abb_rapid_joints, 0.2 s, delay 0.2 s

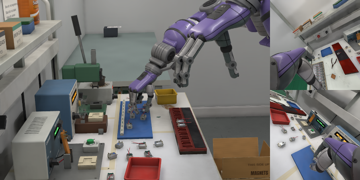R joints 86 90 -83 113 63 -32 29, 443 -383 80, -1 3 -100, 99 15 -1, 12, tips 15 28 124, 15 66 125, 6 44 74, -10 40 66. L joints 94 42 -21 108 53 -115 31, 534 264 370, 0 0 -100, -100 0 0, 96, tips 15 12 123, 21 -106 124, 4 -106 125, -13 -107 122. Torso joints 405. Base. Camera 903 948 570, -30 -91 -28, -95 32 -3
T_ROB_R: MoveAbsJ [85.6,90.2,-83.0,113.3,62.9,-32.0,28.7], vmax, fine, tool0;
T_ROB_R: g_MoveTo 12.2;
T_ROB_R: Set_thumb [15.4,27.9,124.2];
T_ROB_R: Set_index [15.5,66.2,125.3];
T_ROB_R: Set_middle [6.3,44.0,73.6];
T_ROB_R: Set_ring [-10.0,40.4,65.6];
T_ROB_L: MoveAbsJ [94.0,42.4,-21.3,107.8,53.1,-114.8,30.6], vmax, fine, tool0;
T_ROB_L: g_MoveTo 96.0;
T_ROB_L: Set_thumb [15.0,12.0,123.1];
T_ROB_L: Set_index [21.1,-105.7,124.2];
T_ROB_L: Set_middle [4.0,-106.2,125.3];
T_ROB_L: Set_ring [-12.6,-106.9,121.5];
Set_torso [405.1];
Set_base [0.0,0.0,0.0];

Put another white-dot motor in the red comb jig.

T_ROB_R: MoveAbsJ [84.3,81.9,-81.3,107.5,42.8,-43.5,61.2], vmax, fine, tool0;
T_ROB_R: g_MoveTo 12.0;
T_ROB_R: Set_thumb [15.4,28.2,124.2];
T_ROB_R: Set_index [15.4,65.9,125.2];
T_ROB_R: Set_middle [6.1,44.3,73.0];
T_ROB_R: Set_ring [-10.0,41.0,64.8];
Set_base [0.1,0.1,0.0];
